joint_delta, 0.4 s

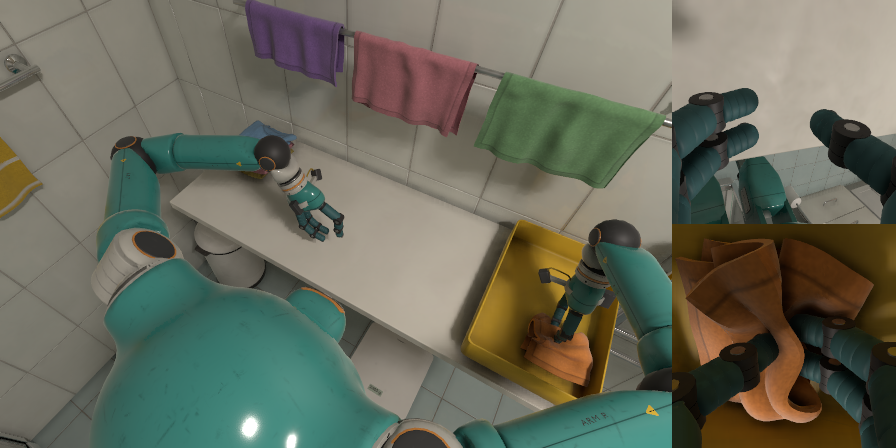R joints 85 65 -79 74 -82 99 -158, 478 -373 898, -34 -11 -93, 93 6 -35, 4, tips 0 -11 144, 12 11 146, -12 10 146. L joints 57 73 -40 129 -89 68 -13, 385 143 953, 11 -48 -87, 18 -85 49, 30, tips 0 24 146, 12 -23 147, -12 -23 147. Torso joints 468. Base. Camera -23 -189 1667, 48 37 -79, 58 -81 -2

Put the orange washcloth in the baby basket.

R504493498491494499500496t500511495i500490496m500490496 L500500500499500500500499t500500500i500500500m500500500
